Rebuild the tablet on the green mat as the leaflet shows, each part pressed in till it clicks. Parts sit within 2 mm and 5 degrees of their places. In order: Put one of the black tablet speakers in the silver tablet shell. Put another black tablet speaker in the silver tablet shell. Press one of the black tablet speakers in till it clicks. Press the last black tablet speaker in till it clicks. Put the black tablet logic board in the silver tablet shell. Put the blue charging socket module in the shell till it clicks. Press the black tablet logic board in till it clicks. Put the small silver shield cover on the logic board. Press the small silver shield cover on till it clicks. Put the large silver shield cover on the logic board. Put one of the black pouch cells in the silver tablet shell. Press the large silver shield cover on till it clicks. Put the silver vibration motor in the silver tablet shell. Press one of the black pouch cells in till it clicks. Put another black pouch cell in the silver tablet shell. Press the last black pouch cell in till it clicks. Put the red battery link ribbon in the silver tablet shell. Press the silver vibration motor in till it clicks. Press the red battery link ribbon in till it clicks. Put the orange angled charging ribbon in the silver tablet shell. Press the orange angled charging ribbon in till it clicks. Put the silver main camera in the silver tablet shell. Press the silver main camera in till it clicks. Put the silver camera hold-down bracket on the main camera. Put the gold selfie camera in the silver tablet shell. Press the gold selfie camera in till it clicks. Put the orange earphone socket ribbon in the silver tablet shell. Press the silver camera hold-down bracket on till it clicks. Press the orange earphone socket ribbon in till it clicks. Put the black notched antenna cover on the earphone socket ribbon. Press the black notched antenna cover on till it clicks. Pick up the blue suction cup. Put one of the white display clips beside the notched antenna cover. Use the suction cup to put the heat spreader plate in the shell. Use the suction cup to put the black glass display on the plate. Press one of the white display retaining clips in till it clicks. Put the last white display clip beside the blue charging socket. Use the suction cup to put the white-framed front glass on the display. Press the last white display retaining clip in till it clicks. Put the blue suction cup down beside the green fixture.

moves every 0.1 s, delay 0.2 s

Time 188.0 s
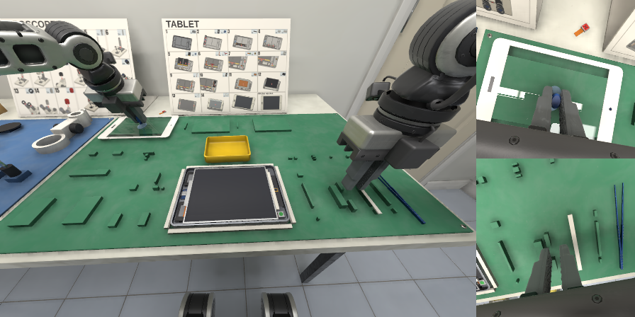C542 R554558295499600500600501504013e617513265 L424559360498590543600500505011e389505273 E500541

hold
hold
hold
hold
R500506500
R499510500
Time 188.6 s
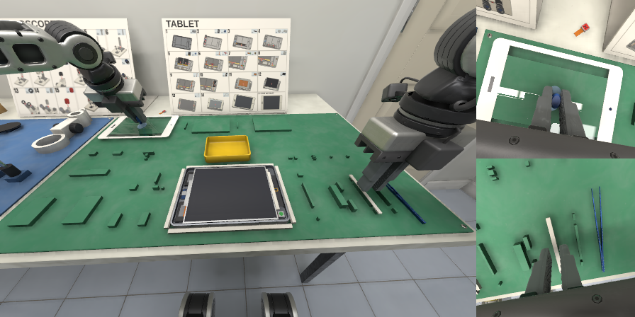C542 R559559294500600500600500505013e621516259 L424559360498590543600500505011e389506273 E500541

R499510500
R500507501
hold
hold
R500500500
